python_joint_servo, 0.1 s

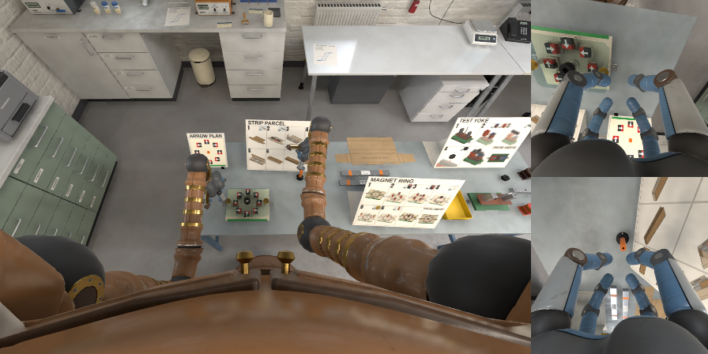R joints -41 19 50 85 -15 -97 35, 644 -212 172, -1 0 -100, 71 -71 -1, 43, tips 0 -31 179, 31 0 179, 0 31 179, -31 0 179. L joints -3 -7 3 108 1 -101 -38, 481 240 164, 0 0 -100, -79 62 0, 49, tips 0 34 179, 34 0 179, 0 -34 179, -34 0 179. Torso joints 742. Base. Head 0 63. Camera 99 0 1106, 45 0 -89, 0 -100 0
right.servo_j([-0.709, 0.336, 0.879, 1.478, -0.255, -1.696, 0.613])
right.gripper.move(0.043)
right.move_thumb(0.000, -0.031, 0.179)
right.move_index(0.031, 0.000, 0.179)
right.move_middle(0.000, 0.031, 0.179)
right.move_ring(-0.031, 0.000, 0.179)
left.servo_j([-0.059, -0.126, 0.053, 1.888, 0.011, -1.762, -0.658])
left.gripper.move(0.049)
left.move_thumb(0.000, 0.034, 0.179)
left.move_index(0.034, 0.000, 0.179)
left.move_middle(0.000, -0.034, 0.179)
left.move_ring(-0.034, 0.000, 0.179)
torso.move(0.742)
base.move(0.000, 0.000, 0.000)
head.move(-0.001, 1.100)

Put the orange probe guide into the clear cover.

right.servo_j([-0.705, 0.341, 0.874, 1.430, -0.255, -1.649, 0.624])
right.gripper.move(0.042)
left.servo_j([-0.032, -0.126, 0.093, 1.911, 0.012, -1.789, -0.723])
left.gripper.move(0.051)
left.move_thumb(0.000, 0.035, 0.179)
left.move_index(0.035, 0.000, 0.179)
left.move_middle(0.000, -0.035, 0.179)
left.move_ring(-0.035, 0.000, 0.179)
base.move(0.000, 0.000, -0.001)
